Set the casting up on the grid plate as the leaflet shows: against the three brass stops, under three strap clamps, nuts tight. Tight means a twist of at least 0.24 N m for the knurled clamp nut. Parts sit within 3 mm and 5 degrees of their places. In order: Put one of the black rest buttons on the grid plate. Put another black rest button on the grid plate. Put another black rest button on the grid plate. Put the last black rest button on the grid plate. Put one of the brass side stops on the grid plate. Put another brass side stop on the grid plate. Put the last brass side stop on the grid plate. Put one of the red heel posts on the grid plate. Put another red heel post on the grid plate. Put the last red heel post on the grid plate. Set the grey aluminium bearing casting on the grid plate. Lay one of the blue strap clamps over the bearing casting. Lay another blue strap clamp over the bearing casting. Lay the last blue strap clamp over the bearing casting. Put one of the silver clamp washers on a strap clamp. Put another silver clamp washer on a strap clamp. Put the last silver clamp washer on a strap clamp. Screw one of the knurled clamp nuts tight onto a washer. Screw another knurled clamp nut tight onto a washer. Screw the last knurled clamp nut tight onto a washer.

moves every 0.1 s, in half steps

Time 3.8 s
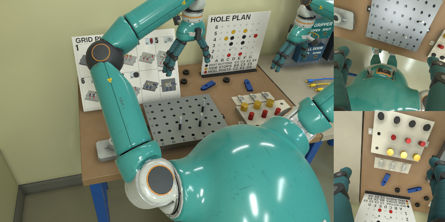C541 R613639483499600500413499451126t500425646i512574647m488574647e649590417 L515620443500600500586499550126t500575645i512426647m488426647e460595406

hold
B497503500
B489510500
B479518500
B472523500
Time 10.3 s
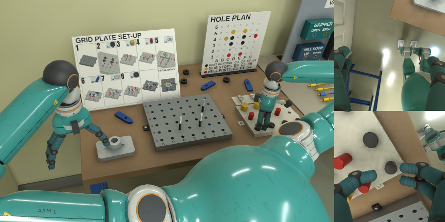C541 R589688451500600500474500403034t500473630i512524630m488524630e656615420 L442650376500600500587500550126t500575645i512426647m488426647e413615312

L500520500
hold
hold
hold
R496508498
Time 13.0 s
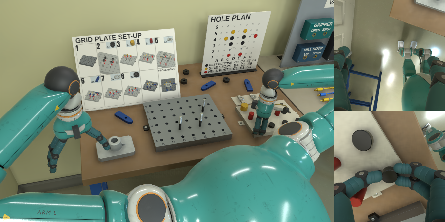C541 R588696451500600500474500403016t500482629i512514630m488516630e655616423 L442652376500600500587500550126t500575645i512426647m488426647e413616311

R500496500
R500490500
R500484500
R500478500
R500476500
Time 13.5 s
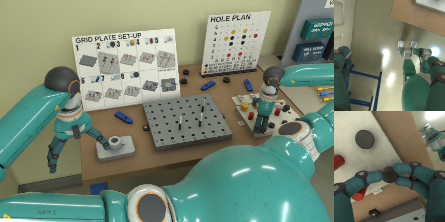C541 R588692451500600500474500403016t500482629i512514631m488515631e655615422 L442652376500600500587500550126t500575645i512426647m488426647e413616311

R500484500
hold
hold
hold
R496482500
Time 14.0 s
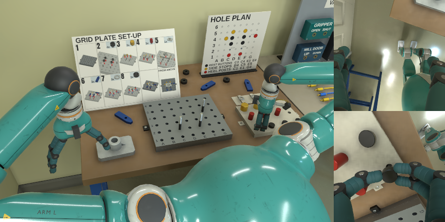C541 R588690451500600500474500403016t500482629i512514631m488515631e656615421 L442652376500600500587500550126t500575645i512426647m488426647e413616311

R488462502
R466448507
R442446511
R422458514
R408472516
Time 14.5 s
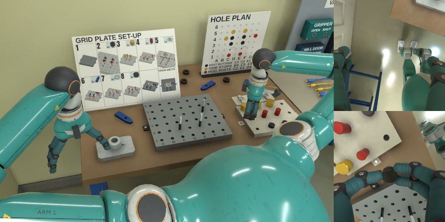C541 R574677453500600500474500403016t500482629i512514631m488515631e649621435 L442652376500600500587500550126t500575645i512426647m488426647e413616311

R400484518e412544608
R398494518e404538594
R400498518
R400502516
R400500516
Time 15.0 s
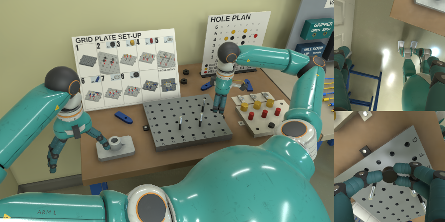C541 R546676458501600500474500403016t500482629i512514631m488515631e622632459 L442652376500600500587500550126t500575645i512426647m488426647e413616311

R400500518
R400502518
R400504516
R400510516e408496512
R404518516i500496498m500496497e416488504
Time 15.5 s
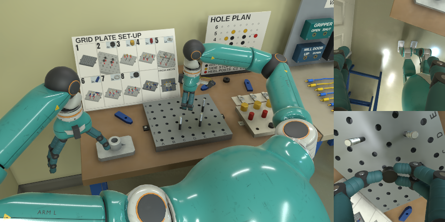C541 R518677462501600499474500403016t500482629i512514631m488515631e594635467 L442652376500600500587500550126t500575645i512426647m488426647e413616311

R420532514e430500501
R438544513
R466546507
R490536502
R500518502
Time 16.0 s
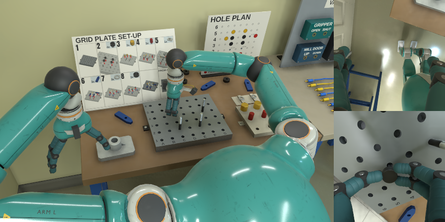C541 R507687464501600500474500403016t500482629i512514631m488515630e581638467 L442652376500600500587500550126t500575645i512426647m488426647e413616311

R502506500
hold
hold
R502504498
R502508496
hold
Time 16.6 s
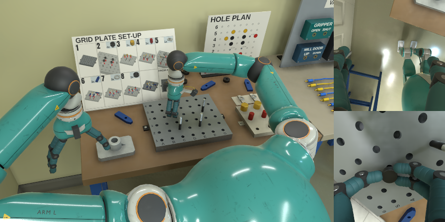C541 R507689463500600500474500403016t500482629i512514631m488515630e582639467 L442652376500600500587500550126t500575645i512426647m488426647e413616311

hold
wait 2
R500502500
R500506500
R500510498
hold
